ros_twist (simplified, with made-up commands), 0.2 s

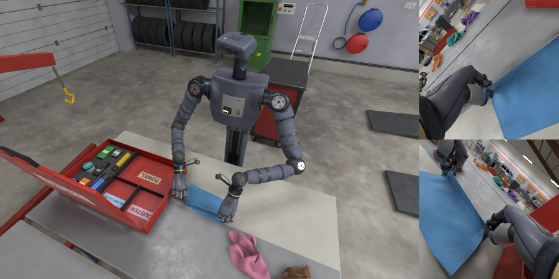R 530 -114 30, 27 15 -95, 84 45 31, 0, tips 14 45 122, 21 57 125, 4 54 124, -13 50 122, -28 53 109. L 544 119 32, 0 -1 -100, -99 15 0, 0, tips 15 -45 122, 21 -56 125, 4 -55 124, -13 -51 122, -28 -53 109. Base. Camera 1011 229 982, -69 -28 -67, -38 92 1

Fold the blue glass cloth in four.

right_twist: {linear: {x: 0.001, y: 0.000, z: -0.007}, angular: {x: 0.00, y: 0.00, z: 0.00}}
right_gripper: {position: 0.000}
right_thumb: {thumb_x: 0.000, thumb_y: 0.000, thumb_z: 0.000}
right_index: {index_x: 0.000, index_y: 0.000, index_z: 0.000}
right_middle: {middle_x: 0.000, middle_y: 0.000, middle_z: 0.000}
right_ring: {ring_x: 0.000, ring_y: 0.000, ring_z: 0.000}
right_little: {little_x: 0.000, little_y: 0.000, little_z: 0.000}
left_twist: {linear: {x: 0.001, y: -0.001, z: -0.006}, angular: {x: 0.00, y: 0.00, z: 0.00}}
left_gripper: {position: 0.000}
left_thumb: {thumb_x: 0.000, thumb_y: 0.000, thumb_z: 0.000}
left_index: {index_x: 0.000, index_y: 0.000, index_z: 0.000}
left_middle: {middle_x: 0.000, middle_y: 0.000, middle_z: 0.000}
left_ring: {ring_x: 0.000, ring_y: 0.000, ring_z: 0.000}
left_little: {little_x: 0.000, little_y: 0.000, little_z: 0.000}
cmd_vel: {linear: {x: 0.000, y: 0.000}, angular: {z: 0.00}}
